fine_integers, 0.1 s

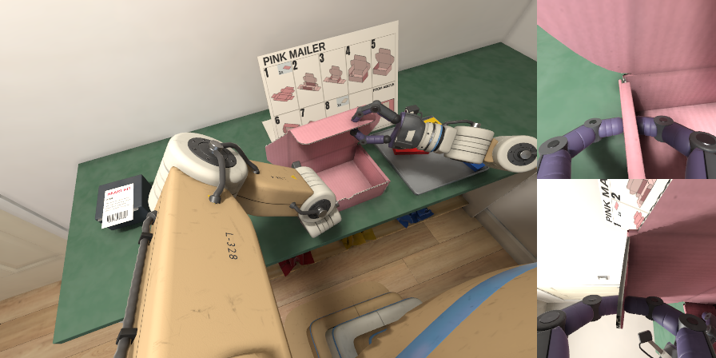R 488 -39 205, 64 77 -2, -3 0 -100, 0, tips 0 -11 130, 0 4 131. L 483 111 27, 76 -4 -65, -3 -100 2, 5, tips 0 13 130, 0 -9 130. Base. Camera 128 240 610, 55 -11 -83, -30 -95 -7
48790,-3921,20512,-15097,5718,-5231,0,0,-1051,12994,0,401,13059,48322,11074,2690,28301,-364,12966,532,0,1293,13027,0,-899,13041,0,0,0

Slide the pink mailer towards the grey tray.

48915,-3920,21469,-15936,7773,-3235,0,0,520,11844,0,-2019,11108,48317,11131,2612,28303,-399,12963,0,0,816,12779,0,-206,12725,1,-5,0
